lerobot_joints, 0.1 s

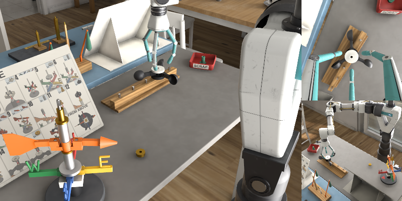R joints 94 68 -98 107 87 -83 -130, 553 -407 844, 0 0 -100, -98 19 0, 75, tips 0 -44 200, 38 22 200, -38 22 200. Torso joints 303. Base. Camera -71 625 1462, 45 -70 -55, -84 -54 0
{"j1.pos": 94.3, "j2.pos": 68.1, "j3.pos": -97.9, "j4.pos": 107.0, "j5.pos": 87.5, "j6.pos": -82.6, "j7.pos": -130.2, "grip.pos": 43, "thumb_x.pos": 0.0, "thumb_y.pos": -44.0, "thumb_z.pos": 199.9, "index_x.pos": 38.3, "index_y.pos": 22.3, "index_z.pos": 199.9, "middle_x.pos": -38.3, "middle_y.pos": 22.1, "middle_z.pos": 199.8, "t1.pos": 302.7, "forward.pos": 0.0, "left.pos": 0.0, "turn_left.pos": 0.0}

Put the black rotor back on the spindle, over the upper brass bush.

{"j1.pos": 93.3, "j2.pos": 67.8, "j3.pos": -98.3, "j4.pos": 106.7, "j5.pos": 86.9, "j6.pos": -81.5, "j7.pos": -130.7, "grip.pos": 43, "thumb_x.pos": 0.0, "thumb_y.pos": -43.7, "thumb_z.pos": 199.9, "index_x.pos": 38.1, "index_y.pos": 22.3, "index_z.pos": 199.9, "middle_x.pos": -38.1, "middle_y.pos": 22.2, "middle_z.pos": 199.8, "t1.pos": 302.7, "forward.pos": 0.0, "left.pos": -0.1, "turn_left.pos": 0.0}
